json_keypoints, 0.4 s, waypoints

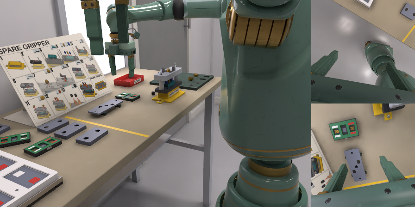R 532 -175 125, -1 0 -100, -96 26 1, 74. L 338 334 323, 0 0 -100, 0 -100 0, 110. Base. Camera 118 826 400, 26 -90 -35, -96 -26 -4
{"right": {"points": [534.2, -174.6, 244.6, 577.8, -187.0, 123.9, 487.1, -162.2, 125.2]}, "left": {"points": [338.0, 334.0, 442.9, 338.1, 269.2, 322.8, 338.0, 399.2, 323.0]}, "base": [0.0, 0.0, 0.000]}

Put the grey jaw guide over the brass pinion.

{"right": {"points": [588.0, -125.0, 167.4, 633.1, -137.1, 47.3, 542.5, -112.5, 47.5]}, "left": {"points": [337.8, 334.1, 442.9, 337.9, 269.1, 322.9, 337.8, 399.1, 322.9]}, "base": [0.0, 0.1, 0.000]}
